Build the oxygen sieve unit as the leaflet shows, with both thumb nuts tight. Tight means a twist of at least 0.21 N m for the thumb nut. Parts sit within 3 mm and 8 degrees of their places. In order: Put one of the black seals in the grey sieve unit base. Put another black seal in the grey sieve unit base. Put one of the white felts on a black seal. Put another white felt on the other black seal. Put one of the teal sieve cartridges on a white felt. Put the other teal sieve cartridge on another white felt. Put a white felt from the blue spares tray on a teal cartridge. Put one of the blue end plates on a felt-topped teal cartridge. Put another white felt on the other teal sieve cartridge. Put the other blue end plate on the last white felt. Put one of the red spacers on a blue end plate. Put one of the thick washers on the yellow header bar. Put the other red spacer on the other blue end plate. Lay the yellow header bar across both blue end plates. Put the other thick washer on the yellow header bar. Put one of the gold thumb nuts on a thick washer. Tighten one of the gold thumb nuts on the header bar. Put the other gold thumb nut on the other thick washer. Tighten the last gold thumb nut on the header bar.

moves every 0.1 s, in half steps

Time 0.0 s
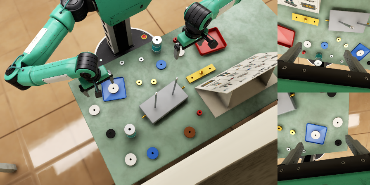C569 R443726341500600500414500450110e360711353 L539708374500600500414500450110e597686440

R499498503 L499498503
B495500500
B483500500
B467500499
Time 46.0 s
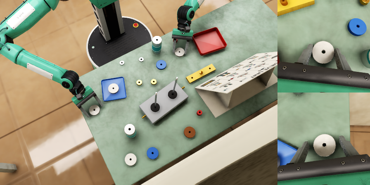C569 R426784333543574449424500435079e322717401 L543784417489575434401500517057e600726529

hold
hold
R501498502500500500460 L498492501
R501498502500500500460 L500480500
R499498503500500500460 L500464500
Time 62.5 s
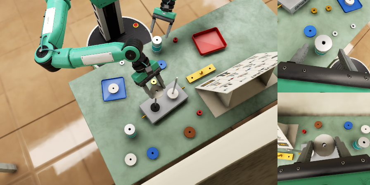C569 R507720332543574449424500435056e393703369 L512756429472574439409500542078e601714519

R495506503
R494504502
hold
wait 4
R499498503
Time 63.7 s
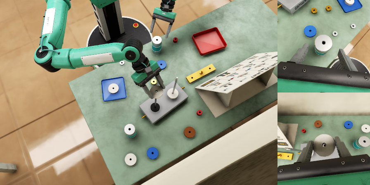C569 R506722332543574449424500435056e393703369 L512756429472574439409500542078e601714519

R497504502
R498504501
R498504501
R498508501
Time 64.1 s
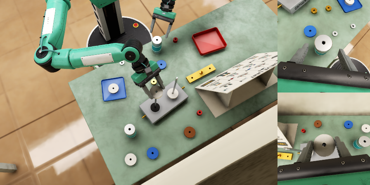C569 R506722332543574449424500435056e392704369 L512756429472574439409500542078e601714519

R498498501
hold
hold
hold
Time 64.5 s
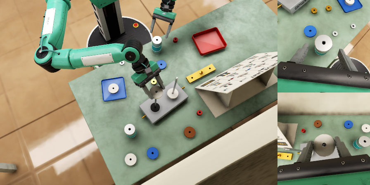C569 R506722332543574449424500435056e392704369 L512756429472574439409500542078e601714519

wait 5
R500500500
R498502501
R498506501
R497506502
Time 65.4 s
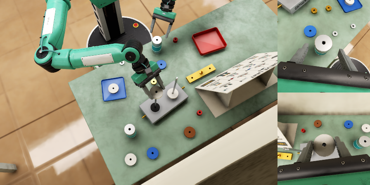C569 R506723332543574449424500435056e392704369 L512756429472574439409500542078e601714519

R497504502
R498502501
R500502500
R500502500
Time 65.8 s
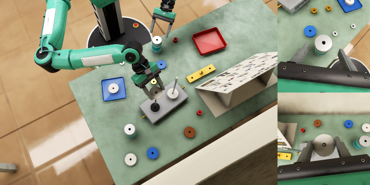C569 R506724332543574449424500435056e392705369 L512756429472574439409500542078e601714519

R498502501
R499504503
R499504503
R499504503
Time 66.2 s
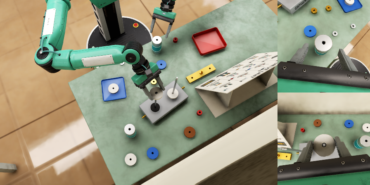C569 R506726332543574449424500435056e392705369 L512756429472574439409500542078e601714519

hold
hold
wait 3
R498500501
R498504501
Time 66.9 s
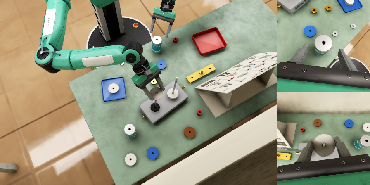C569 R506726332543574449424500435056e392706369 L512756429472574439409500542078e601714519

R498510501
R499518503
R498524504
R499540503
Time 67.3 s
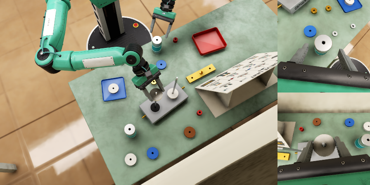C569 R506731332543574449424500435056e392707369 L512756429472574439409500542078e601714519

R498540501
R498540501
R498544501
R498544501
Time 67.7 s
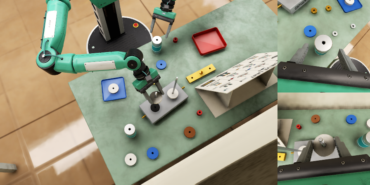C569 R506740332543574449424500435056e391712370 L512756429472574439409500542078e601714519

R499546503
R498544501
R498544501
R498546501
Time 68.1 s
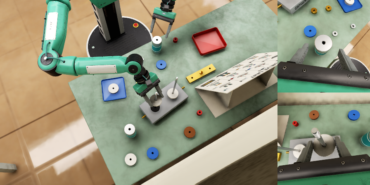C569 R506750332543574449424500435056e390716370 L512756429472574439409500542078e601714519

R498546501
R498544501
R498542501
R498544504
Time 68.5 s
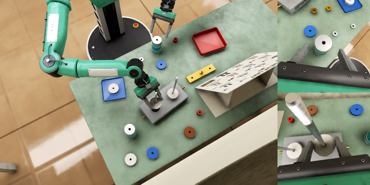C569 R506760332543574449424500435056e390721371 L512756429472574439409500542078e601714519

R498544504
R498540501
R498536501
R498528501
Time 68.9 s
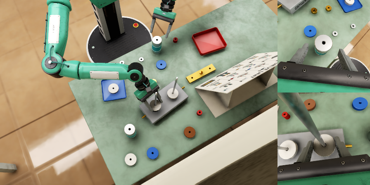C569 R506769332543574449424500435056e390725371 L512756429472574439409500542078e601714519

R499526503
R499520503
R498514501
R498508501
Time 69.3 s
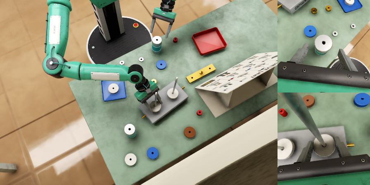C569 R506773332543574449424500435056e390727372 L512756429472574439409500542078e601714519

R498504501
hold
R498500501
hold
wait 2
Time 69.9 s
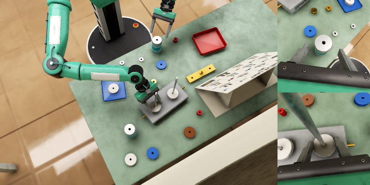C569 R506773332543574449424500435056e390728372 L512756429472574439409500542078e601714519

R499498503500500500522
hold
hold
hold
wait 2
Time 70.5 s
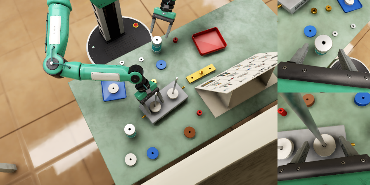C569 R506773332543574449424500435078e390728372 L512756429472574439409500542078e601714519

R494492506 L497502499
R491484511 L496504498
R485472517 L496512498
R480462523 L497518495
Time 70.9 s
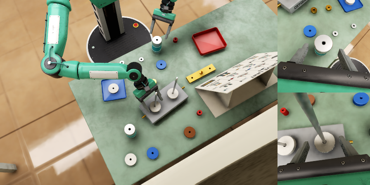C569 R505771334543574449424500435078e388726372 L512758428472574439409500542078e601715518

R473450528 L494524492
R468442531 L494528487
R459446521 L493530486
R453456505500502500500 L493528486499500498500
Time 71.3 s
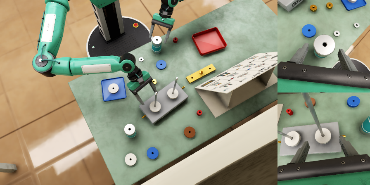C569 R497759340543574449424500435078e381722372 L511764425472574439409500542078e600719515

R447470483 L494524487
R442480467 L494518487
R437484453500502500500 L495514489
R435486447 L496512493
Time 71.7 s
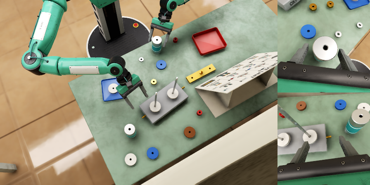C569 R486755333543574448423500436078e370719373 L510768423472574439409500542078e599722512

R437490443500504500500 L497508495
R442494443 L496504498
R454496442
R462500444
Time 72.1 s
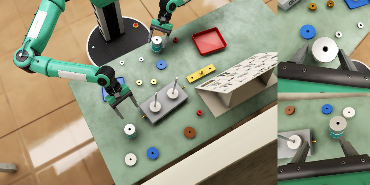C569 R473754319542574448422500437078e362717375 L509770422472574439409500542078e599723511

R474502447500502500500
R481502455
R491504462
R496504469
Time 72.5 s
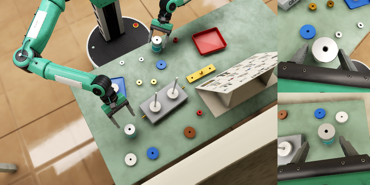C569 R470755310541574448422500438078e361717376 L509770422472574439409500542078e599723511

R498504479
R498502487
R498500494
hold
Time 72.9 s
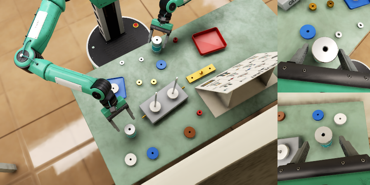C569 R470756307541574448421500438078e362717375 L509770422472574439409500542078e599723511

hold
hold
hold
R501496502
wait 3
R501502502 L499498503500500500460
R503506501 L499498503500500500460
R505512497 L500498500500500500460
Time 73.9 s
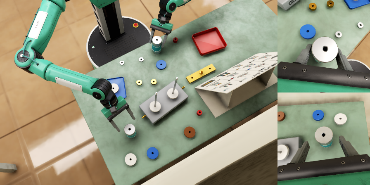C569 R470757307541574447421500438078e363718375 L509769422472574439409500542052e599723511

R506518494 L500500500500500500460
R504524492 L500500500500500500490
R505526489 L499500503500500500490
R507528488 L499500503500500500490
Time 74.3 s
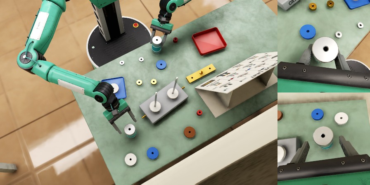C569 R472762305541574448421500438078e365720375 L510770422472574439409500542052e599723511

R509528489
R510524493
R510520493
R508514494
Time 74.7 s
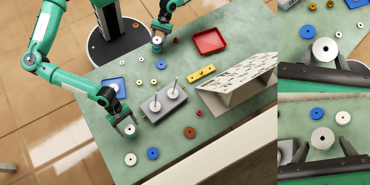C569 R473767303541574448421500438078e368722374 L510770422472574439409500542052e599723511

R507508496
R503504498
R502502499
hold
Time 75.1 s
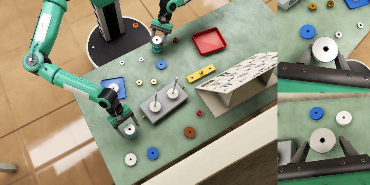C569 R475769301541574448421500438078e369723374 L510770422472574439409500542052e599723511

hold
hold
R497498499 L499490503
L498480504
L498462504
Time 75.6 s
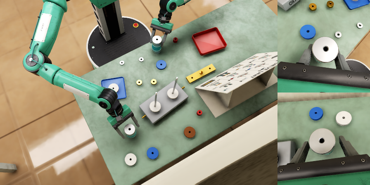C569 R474770301541574448421500438078e369723374 L509768422472575440409500542052e599722511

R498496501 L499446503
L503432501
L501424497
L500418490499496498500e503450483
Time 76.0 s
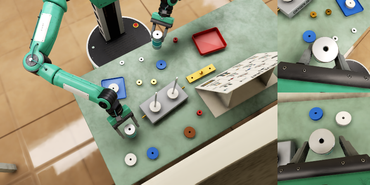C569 R474769301541574447421500438078e369723374 L510755422472575440409500542052e600715511

L500418483499494498500e498450475
L503422476498492501500e497454478
L507428471498492501500
L512436461500490500500
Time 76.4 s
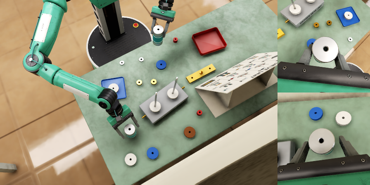C569 R474770301541574447421500438078e369724374 L510741418475574438407500538052e599705506

L513438448500486500500
L515442444497484499500
L517442443497484499500
L518440444500486500500
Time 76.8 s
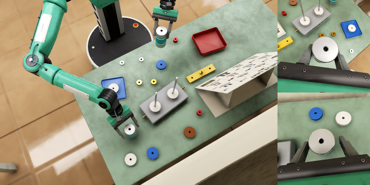C569 R474769301541574447421500438078e369723374 L514727405482574436404500527052e596698498

L516438446500486500500
L516442448498484501500
L517442450497484499500
L517442450499484498500
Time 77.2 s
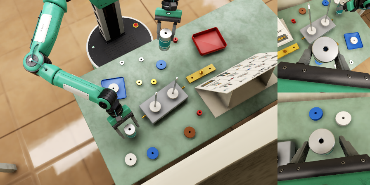C569 R474769301541574447421500438078e369723374 L517717395488575434402500517052e592692490

L516440448500486500500
L515446444498486501500
L515452439497486499500
L515458439499486498500
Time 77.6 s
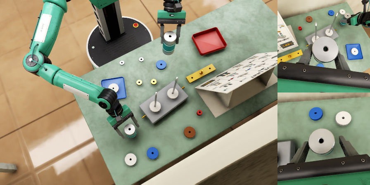C569 R474769301541574447421500438078e369723374 L521705381496574433400500506052e586685482

L513464438500488500500
L517476436498490501500e470484460
L521486431497490499500
L522492429497490499500
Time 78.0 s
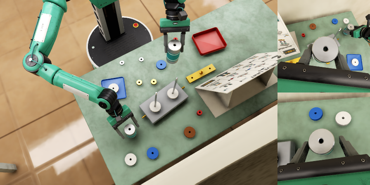C569 R474769301541574447421500438078e369723374 L523700368501575433400500499052e580681473

L518496430499492498500
L516496434499492498500
L512498443497494499500
L509504463498496501500
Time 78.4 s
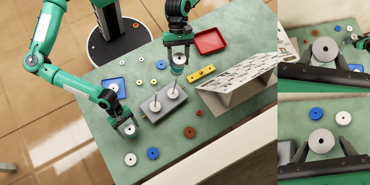C569 R474770301541574448421500438078e369723374 L527699353506575434400501492052e573681465

L505510482
L503510493
L503510501
L501508504
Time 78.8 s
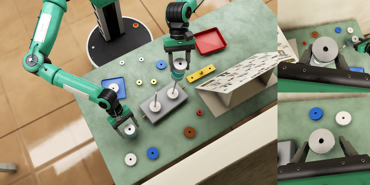C569 R474769301541574448421500438078e369723374 L528702349506574433400500491052e572683463

L501506504
L499506503
L499506503
hold
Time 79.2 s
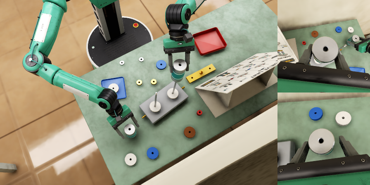C569 R474769301541574448421500438078e369723374 L528704348506574433400500491052e572684463

hold
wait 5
L502496506
hold
hold
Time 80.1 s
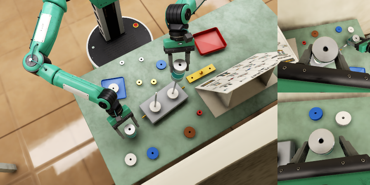C569 R474770301541574448421500438078e369723374 L528704349506574433400500491052e572684463

hold
L501500504
L502502503
L503504505
L502504503
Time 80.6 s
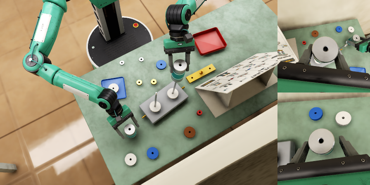C569 R474770301541574448421500438078e369723374 L528705349506574433400500491052e572684463

hold
hold
hold
L501498504
L502502506
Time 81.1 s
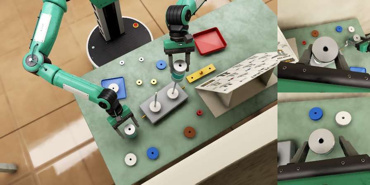C569 R474770301541574448421500438078e369723374 L528706349506574433400500491052e573685463

L502504506
L502504503
L501502502
L501502502
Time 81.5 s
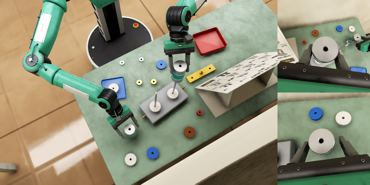C569 R474770301541574448421500438078e369723374 L529707349506574433400500491052e573685464

L501502504
L501504504
L501504504
L502504503
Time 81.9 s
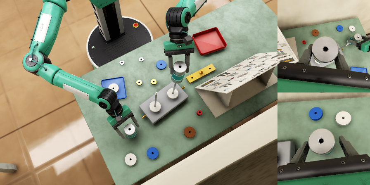C569 R474770301541574448421500438078e369723374 L528709349506574433400500491052e573686464

L502502503
L501502504
L501502504
L501504504
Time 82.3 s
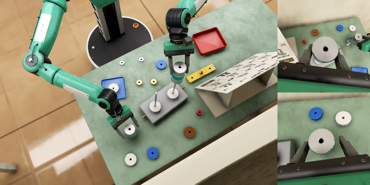C569 R474770301541574448421500438078e369723374 L529710349506574433400500491052e573687464

hold
hold
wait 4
L501500504
L501504504
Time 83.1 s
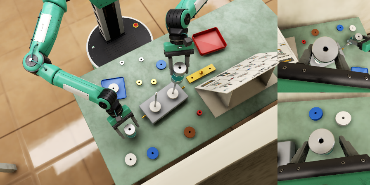C569 R474770301541574448421500438078e369723374 L529711349506574433400500491052e574687464

L502508503
L502508503
L501508504
L501510504
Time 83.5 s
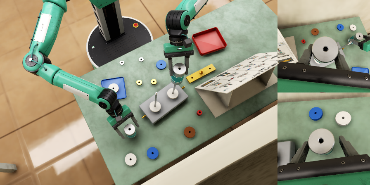C569 R474770301541574448421500438078e369723374 L529713349506574433400500491052e574688464

L501510504
L502508503
L502508503
L502508503
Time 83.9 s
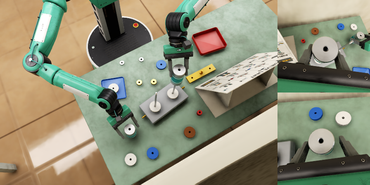C569 R474770301541574448421500438078e369723374 L529716349506574433400500491052e574690464

L501508504
L501508504
L501508504
L502508503
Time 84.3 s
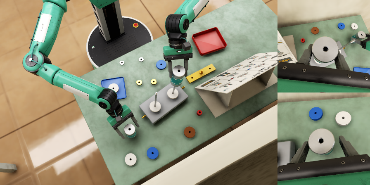C569 R474770301541574448421500438078e369723374 L529718349506574433400500491052e575691464

L502508503
L502508503
L501510504
L501510504
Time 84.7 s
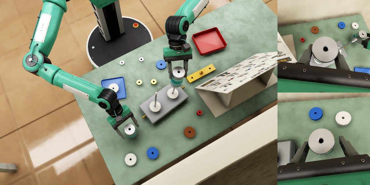C569 R474770301541574448421500438078e369723374 L529721349506574433400500491052e575692464

L502508503
L502506503
L501508504
L501508504
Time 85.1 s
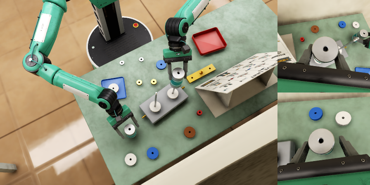C569 R474770301541574448421500438078e369723374 L529723349506574433400500491052e575693464

L502508503
L502508503
L502508503
L502508503
